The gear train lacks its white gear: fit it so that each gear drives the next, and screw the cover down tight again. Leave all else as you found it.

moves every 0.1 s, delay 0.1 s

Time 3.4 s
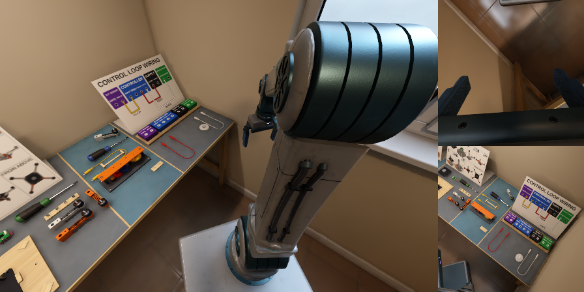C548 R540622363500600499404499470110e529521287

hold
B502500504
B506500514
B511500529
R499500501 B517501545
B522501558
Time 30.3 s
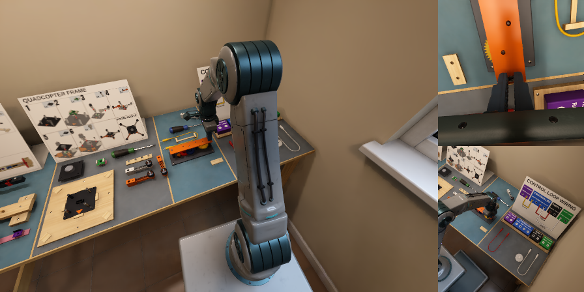C548 R489646390500600500458500591008e514534324

R500500500500444500500
R500500500499444499500
R500500500500443499500
R500500500500443499500
R500500500500443500500e517503506
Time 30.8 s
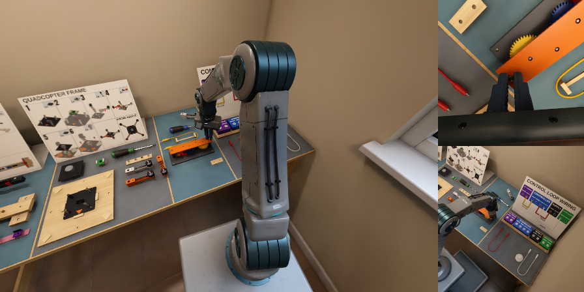C548 R489646390500600500401500512008e521535326

R500500500500444499500
R500500500500444499500
R500500500500443499500
R500500500500443499500
R500500500500444500500e519507508
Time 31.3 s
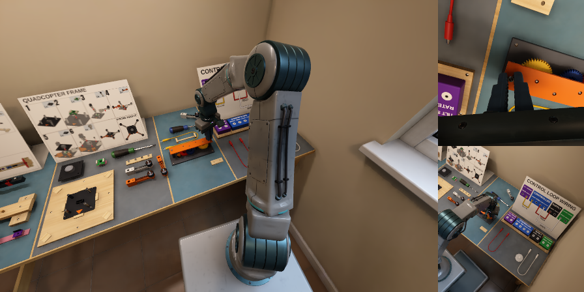C548 R489646390500600500437500422008e529537329

R500500500500444499500
R500500500500443499500
R500500500500443499500
R500500500500444500500
R500500500500444500500
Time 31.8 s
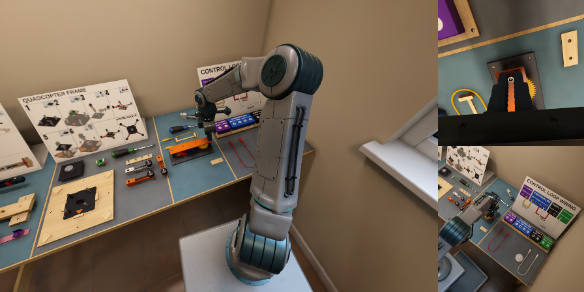C548 R489646390501600500532500405008e537540333

R500500500500444499500e521513510
R500500500500443499500
R500500500499443500500
R500500500500456500500
R500500500500477500500
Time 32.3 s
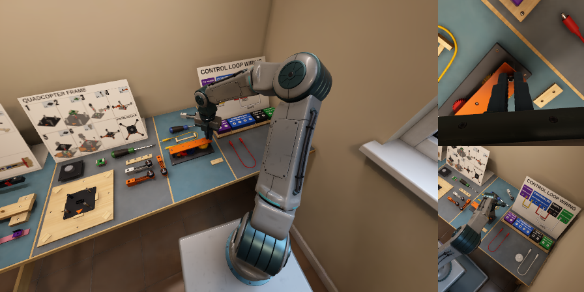C548 R489646390500600500597500477008e547546338

hold
hold
hold
R500500500500523500510
R500500500500545500500
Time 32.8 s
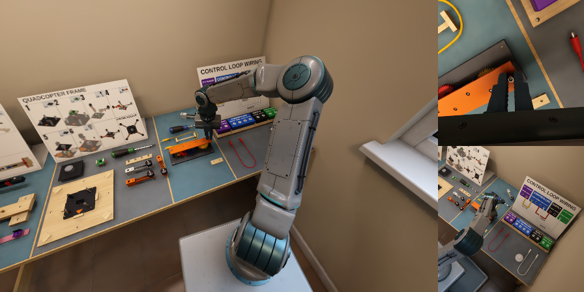C548 R489646390500600500600500497008e549548339

R500500500500556501500
R500499500500557501500
R500499500500557501500
R500500500500556500500e483491493
R500500500500556500500
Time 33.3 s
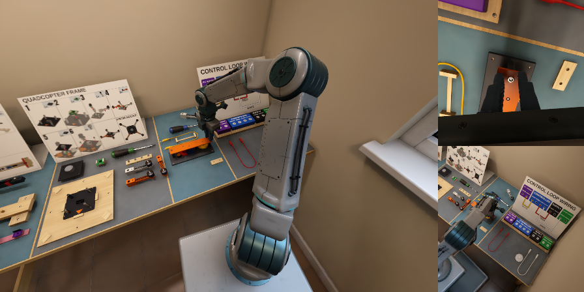C548 R489646390500600500559500419018e540542334

R500500500500557501500
R500499500500557501500
R500500500500556500500
R500500500500556500500
R500500500500556501500
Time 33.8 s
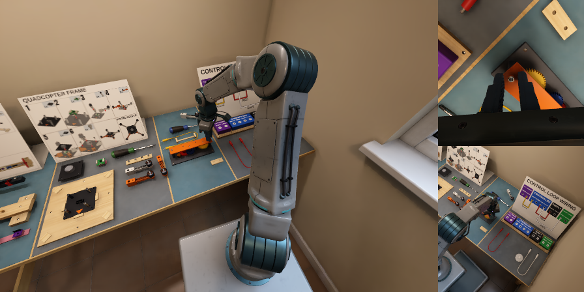C548 R489646390500600500463500407018e531538330

R501499500500557501500
R500500500500557501500e488497495
R499500500500556500500
R500500499500556500500
R500499500500556501500
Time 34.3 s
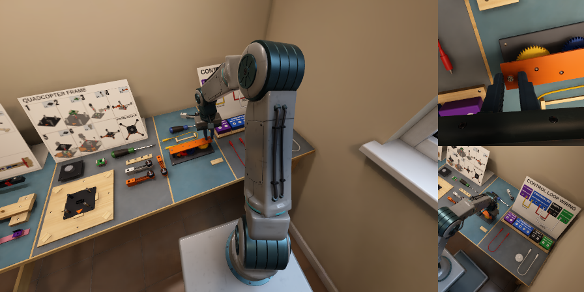C548 R489646390500600500402500482018e524536327

R500500500500557501500
R500500500500557501500
R500500500500557500500
R500500500500556500500
R500500500500556501500
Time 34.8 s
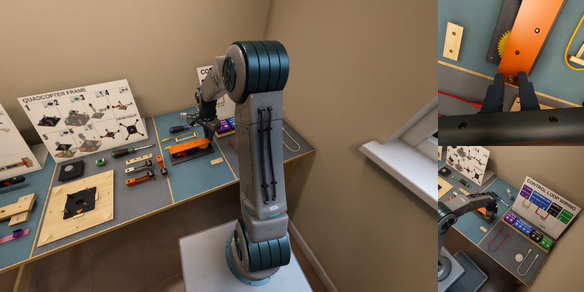C548 R489646390500600500432500574018e516535324

R500500500500556501500e490499496
R500500500500557500500
R500500500500557500500
R500500500500556501500
R500499499500556501500
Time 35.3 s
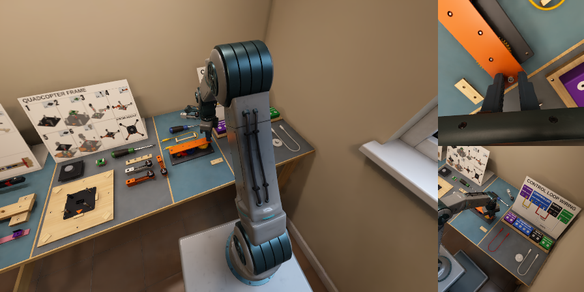C548 R489646390500600500526500597018e509534322

R501500500500553500500
R500500500500534500500
R500500500500514500500
hold
hold
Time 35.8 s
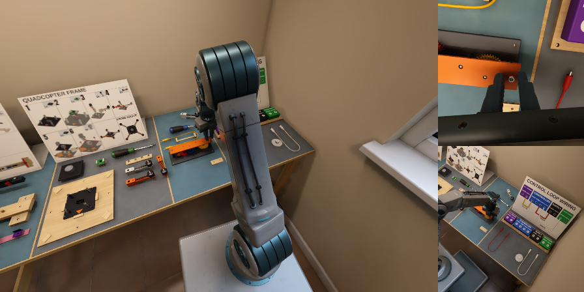C548 R489646390500600500583500556018e504535321

R500500500500499500482
hold
hold
hold
hold
hold
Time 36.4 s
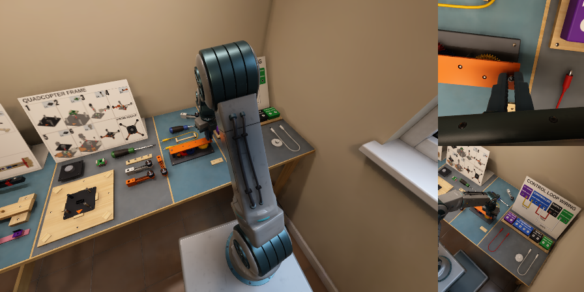C548 R489646390500600500582501557008e504535321

R500500500501497500500
R500500500500479500500
R500500500500458499500e512499504
R500500500500447499500
R500500500500446500500
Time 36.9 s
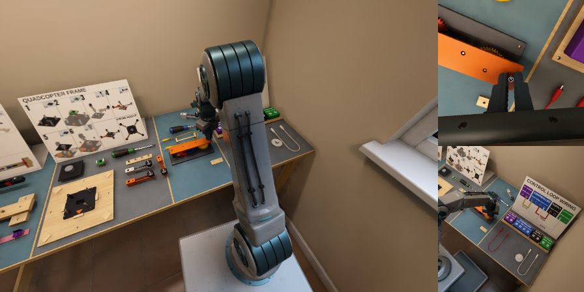C548 R489646390500600500555500584008e507535321

R500500500500446500500
R500500500500445500500
R500500500500445499500
R500500500500445499500
R500500500500446499500
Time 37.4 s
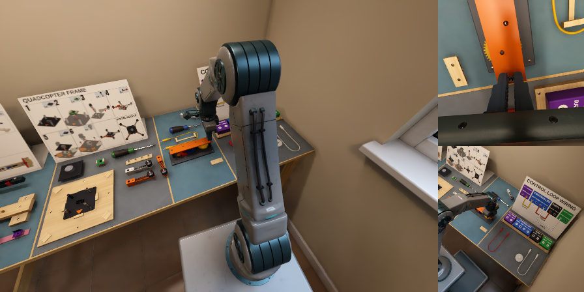C548 R489646390500600500462500592008e513534323

R500500500500446500500e516501506
R500500500499445500500
R500500500499445499500
R500500500500445499500
R500500500500446500500
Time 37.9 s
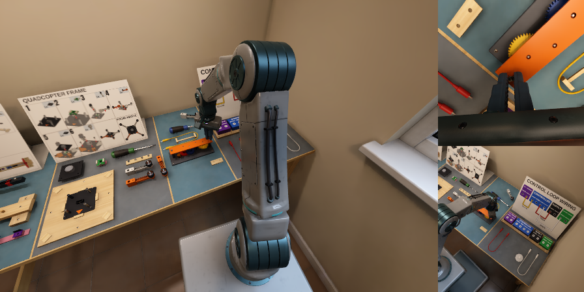C548 R489646390500600500402500520008e520535326

R500500500500446500500
R500500500500445499500
R500500500500445499500e516504506
R500500500500445499500
R500500500500446500500
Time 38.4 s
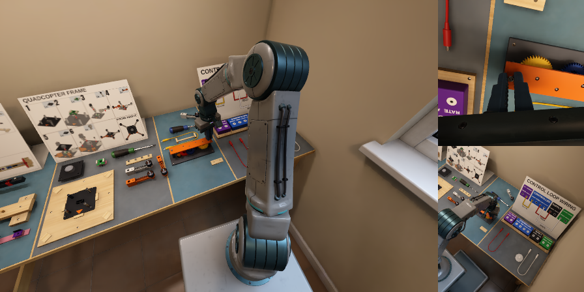C548 R489646390501600500428500430008e527536329

R500500500500446500500
R500500500500445499500
R500500500500445499500e518508508
R500500500500446499500
R500500500500446500500
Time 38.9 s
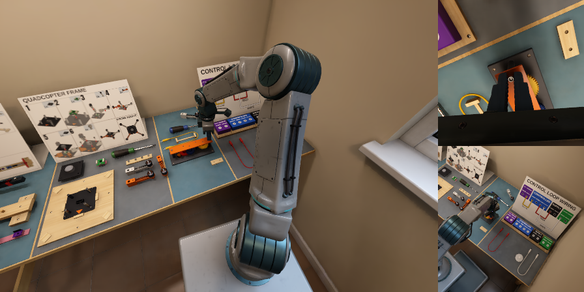C548 R489646390501600500518500402008e535539332

R500500500500445500500
R500500500500445500500
R500500500500445499500
R500500500500449499500e519513510
R500500501500467500500
